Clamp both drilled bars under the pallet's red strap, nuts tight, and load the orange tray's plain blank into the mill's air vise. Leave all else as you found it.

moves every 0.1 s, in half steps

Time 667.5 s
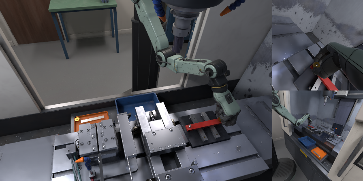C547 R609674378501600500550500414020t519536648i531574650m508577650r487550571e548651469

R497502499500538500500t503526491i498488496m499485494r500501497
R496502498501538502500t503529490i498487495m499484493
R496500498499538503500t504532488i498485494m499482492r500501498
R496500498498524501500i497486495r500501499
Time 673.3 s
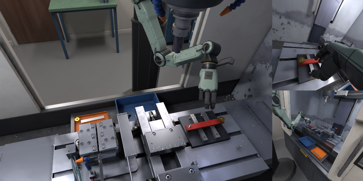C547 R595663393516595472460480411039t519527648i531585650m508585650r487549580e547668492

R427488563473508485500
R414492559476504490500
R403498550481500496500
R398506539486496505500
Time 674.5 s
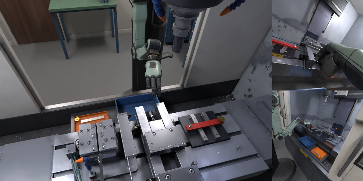C547 R532667414510587452481455413039t519527648i531585650m508585650r487549580e509685534

R410522506498490518500
R412522507499490516500
R414522506499490513500
R417522503500490510500
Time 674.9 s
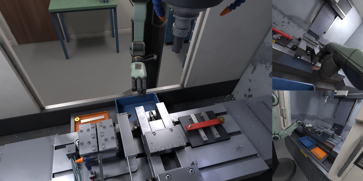C547 R509672416503588452496453412039t519527648i531585650m508585650r487549580e509685541

R417524503500490510500
R416526502500490510500
R415528500501490509500
R410530499502490506500
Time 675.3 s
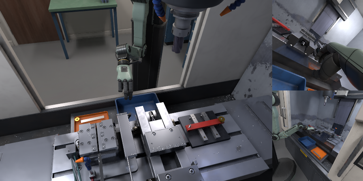C547 R490678417501588453507453412039t519527648i531585650m508585650r487549580e511685539

R406532497503490505500
R403536496503490505500
R400538496504490502500
R399540494506490501500
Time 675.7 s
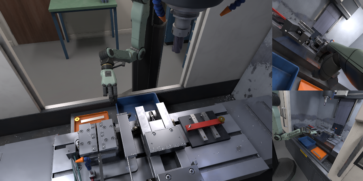C547 R469686417503589454516454412039t519527648i531585650m508585650r487549580e505685530

R399542492507490500500
R399542492507490500500
R399542492507490500500
R401540493507490500500
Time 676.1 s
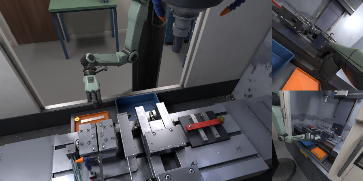C547 R446695415508591459523458412039t519527648i531585650m508585650r487549580e491682519

R401540493506490501500
R403540494506490501500
R409538492507490503500
R418534493507492503500
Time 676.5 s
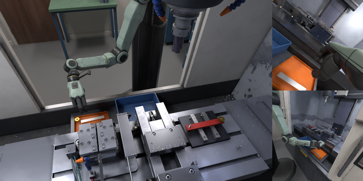C547 R425705414511592464531462413039t519527648i531585650m508585650r487549580e473675509

R428534494507492503500
R433536495507494503500
R442544494511496505500
R455560495517496508500
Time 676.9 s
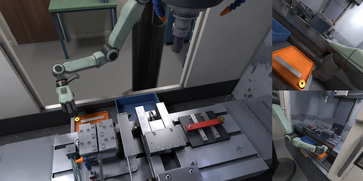C547 R411712414513594468535466413039t519527648i531585650m508585650r487549580e459666502

R472564495520496508500
R489550495517500508500
R501532497512502506500
R502514499
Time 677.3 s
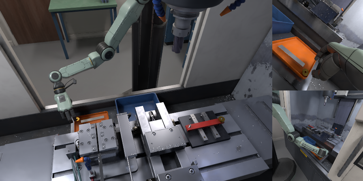C547 R406725413509598482538480410039t519527648i531585650m508585650r487549580e454661497

hold
R500498500499500503500
R500500500
hold
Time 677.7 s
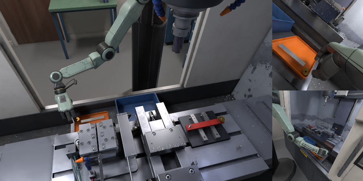C547 R406726413507598482539481410039t519527648i531585650m508585650r487549580e455661497

R507504500
R522512500
R529526500
R522538500
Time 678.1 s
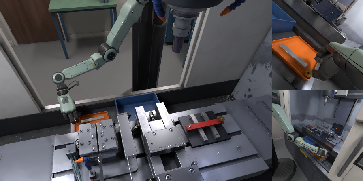C547 R409728413507598482539481410039t519527648i531585650m508585650r487549580e458663498

R512536496
R509524492
R509510484
R513510477t500501501
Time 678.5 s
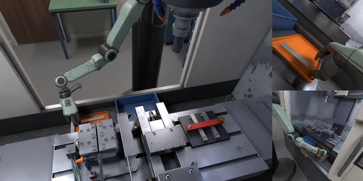C547 R412733411507598483539481410040t519526648i531585650m508585650r487549580e458663497

R517510471t500502501
R517510469t500504501
R518512470t501506500
R517512471
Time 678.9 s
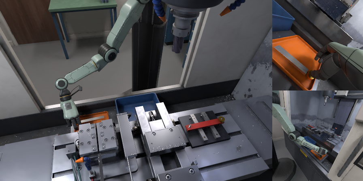C547 R414733405506598483539482409042t519524649i531585650m508585650r487549580e458661493

R516512477t501507499
Rt501507499
hold
Rt501505499
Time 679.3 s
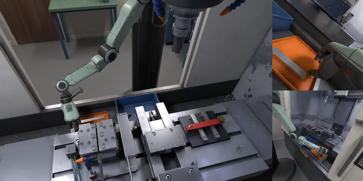C547 R416733402507598483539482410037t519529649i531585650m508585650r487549580e458661491

Rt501503500
R501502502499500498500t501500500
R499492503t501499500
R496482505503502501500t501498500
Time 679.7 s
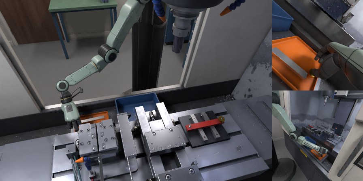C547 R416733403507598483539482410034t519531648i531585650m508585650r487549580e459661492

R488478511511504505500t500497500
R485484517516504506500t500497500
R484488519517506508500
R485490517516506506500
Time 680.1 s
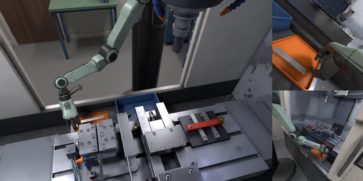C547 R413730406503600491536491407038t520528648i531585650m508585650r487549580e460662492

R489494512512504504500
R491496508509502503500
hold
R500498500
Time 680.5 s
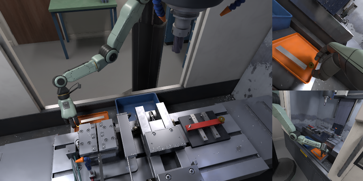C547 R411728409500600500534500406039t520527648i531585650m508585650r487549580e460662492

hold
hold
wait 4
R508510497
R515522497
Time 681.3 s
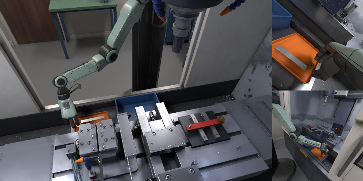C547 R411729409500600500534500406039t520527648i531585650m508585650r487549580e460662492

R515532497
R512538499
R504534499
R500524500
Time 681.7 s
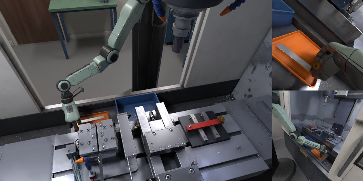C547 R414737408500600500534500406039t520527648i531585650m508585650r487549580e461662491

R500512500
hold
hold
hold
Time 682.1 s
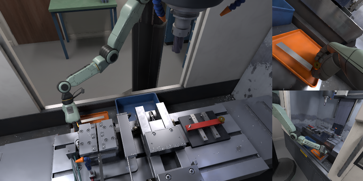C547 R414738408500600500534500406039t520527648i531585650m508585650r487549580e461662491

Rt500503500i500496500m500497500
Rt500504500i500495500m500495500
Ri500495500
Rt500503500i500494500m500495500
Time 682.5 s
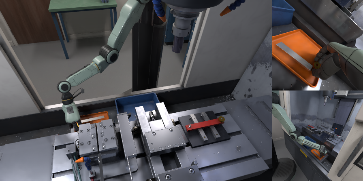C547 R414738408500600500534500406030t520531648i531580650m508580650r487549580e461662491

Rt500503500i500495500m500495500
Ri500494500m500495500
Rt500503500i500494500m500495500
Rt500499500i500499500m500499500
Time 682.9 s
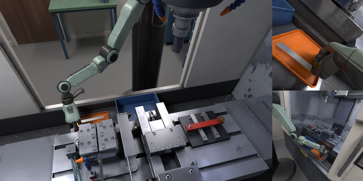C547 R414738408500600500534500406024t520532649i531574651m508575650r487549580e461662491

Rt500504499i499499499m500499499r500500499
Rt500509498i499497498m500497498r500500496
Rt501512497i499495498m500495498
Rr500500496
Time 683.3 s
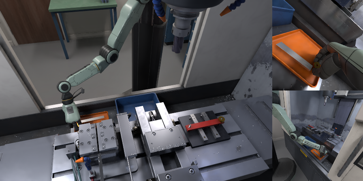C547 R414738408500600500534500406022t520534648i531574650m508575649r487549576e461662491

Ri499495499r500500497
Rr500500497
Rt500510498r500501497
Ri499494498r500501497
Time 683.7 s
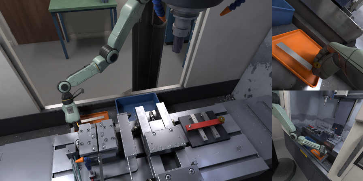C547 R414738408500600500534500406022t520534648i531574650m508575650r487550572e461662491

hold
R500490500r500501497
R500476500
R498458501497496499500
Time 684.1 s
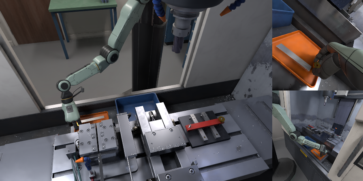C547 R414735408500600500534500406022t520533648i531574650m508575650r487551569e461662492

R499442503493490497500i499495499r500501498
R499434503489484495500
R498438501488482494500
R498448501491482494500
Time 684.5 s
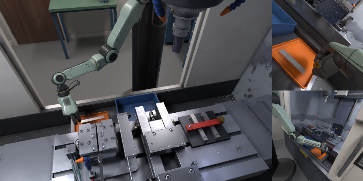C547 R414723408503600493543492410022t520534648i531574650m508575650r487552567e460662493

R498462501494486495500
R498478501495492496500
R500490500
hold
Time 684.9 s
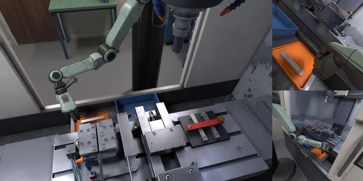C547 R414717408506599489549488414022t520534648i531574650m508575650r487552567e457661493

hold
R500500500
R508494502
R522484504497498502500
R539472504493496505500
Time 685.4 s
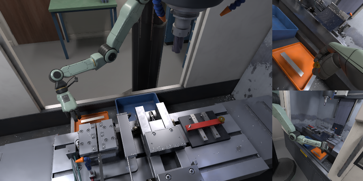C547 R416715409505599488550487414022t520534648i531574650m508575650r487552567e459662494

R556462507492496506500
R567454510490496507500
R573450511488494508500
R577448510487494506500
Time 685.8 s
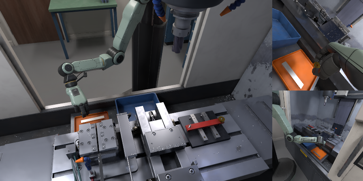C547 R428707410500598482553484417022t520534648i531574650m508575650r487552567e471671500

R583444511487494506500
R587442510487492506500
R588442512486492507500
R588442512486492507500
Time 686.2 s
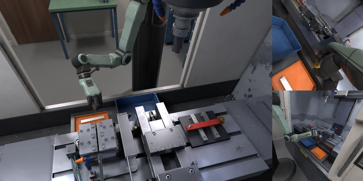C547 R446694411495596472558480421022t520534648i531574650m508575650r487552567e483678507

R589444509487490506500
R591448505489488505500
R593452504491488504500
R594454503489486502500
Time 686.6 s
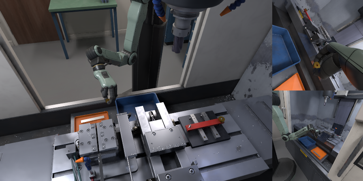C547 R466682413491592462565477428022t520534648i531574650m508575650r487552567e492681511

R597458499489484502500
R598464498492482503500
R597466496494480502500
R598470494493480500500
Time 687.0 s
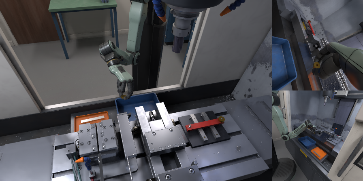C547 R491671412494589455576474440022t520534648i531574650m508575650r487552567e497682511

R600474490494480499500
R600478490496478498500
R601480488497476499500
R600482487497476499500
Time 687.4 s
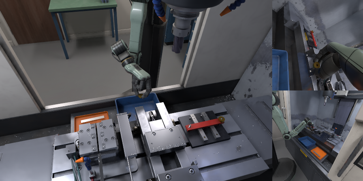C547 R513666409501587451584473453022t520534648i531574650m508575650r487552567e501681507

R600484487496476498500
R600484487498478497500
R602482486499478498500
R601482484497476499500
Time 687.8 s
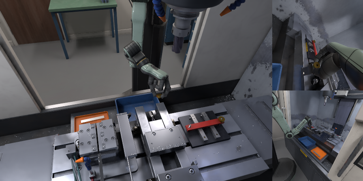C547 R536662406510587451591472469022t520534648i531574650m508575650r487552567e506679500

R600484482499476498500
R598484476501476497500
R592486461506474498500
R582490446514474500500
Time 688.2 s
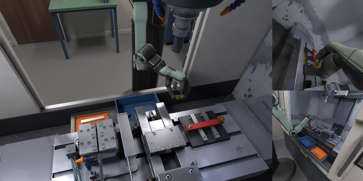C547 R556660402517587454595472484022t520534648i531574650m508575650r487552567e513674488

R558494436521478502500
R534498433522482504500
R517500437521486505500
R505502441521488505500
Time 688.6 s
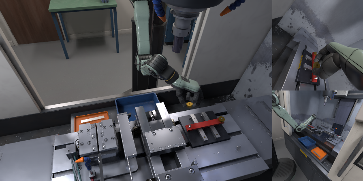C547 R568659389521593471597477495022t520534648i531574650m508575650r487552567e517660468

R501502441522488507500
R500504447518490509500
R502504453515492507500
R502504460513494508500
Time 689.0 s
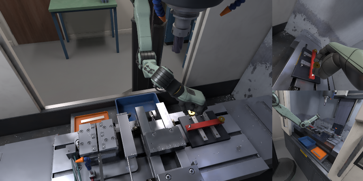C547 R568661377517598488598483501022t520534648i531574650m508575650r487552567e519645454

R500504461513494508500
R503514466511494512500
R504524471508494519500
R504526485504496519500t502510498m499494498
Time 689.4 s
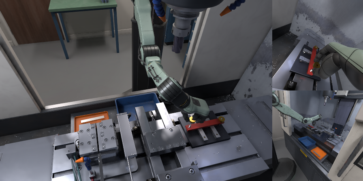C547 R568665369507600501600492505022t520534648i531574650m508575650r487552567e522629444

R502520496499500516500
R500512500
hold
R497500499498500501500
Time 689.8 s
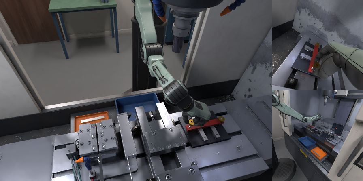C547 R568668368501600500600499506021t521534648i531574650m507575650r487552567e524628444

R500500500
hold
Rt499510497m500496498
hold
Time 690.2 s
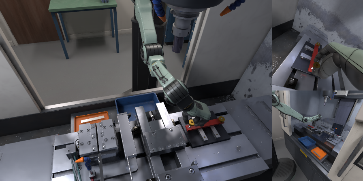C547 R568668368500600500600500506021t521534648i531574650m507575650r487552567e524628444

R498498501
hold
hold
R498504501500508500500
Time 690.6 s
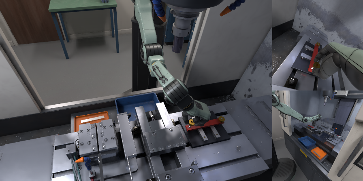C547 R568668368500600500600500506021t520534648i531574650m507575649r487552567e524628444

R498510501500516500500
R498512501500524500500
R500508500500532500500
R500508500500534500500
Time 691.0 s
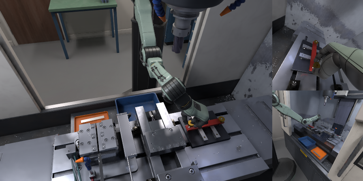C547 R568669368500600500600500491021t520534648i531574650m507575649r487552567e523636448

R501508502500534500500
R500508500500534500500
R500510500500534500500
R500510500500534500500
